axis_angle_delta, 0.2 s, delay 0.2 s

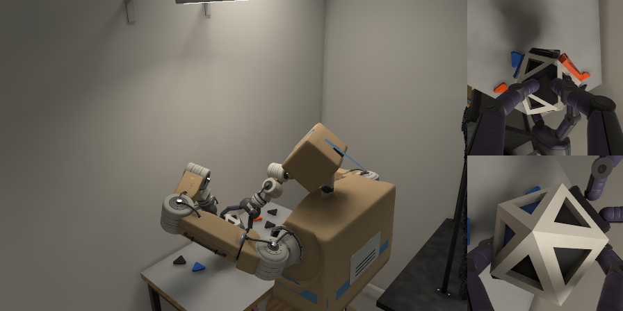R 447 32 165, 47 60 -65, 61 32 73, 87, tips 0 -53 145, 0 50 146. L 454 90 217, 12 -45 -88, 87 -38 32, 13, tips 0 14 146, 0 -15 147. Base. Camera -529 935 1020, 67 -64 -38, -71 -70 -5

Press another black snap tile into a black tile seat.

right position: 0.0 0.0 0.1; rotation: 0.80 -0.23 -0.56 0.1; gripper: 7.2; thumb: 0.0 3.1 -0.1; index: 0.0 -4.8 -1.1
left position: 0.2 0.8 0.4; rotation: 0.07 -0.79 -0.61 0.4; gripper: 7.2; thumb: 0.0 2.7 0.0; index: 0.0 -3.4 -0.2
base: 0.0 0.0 0.0
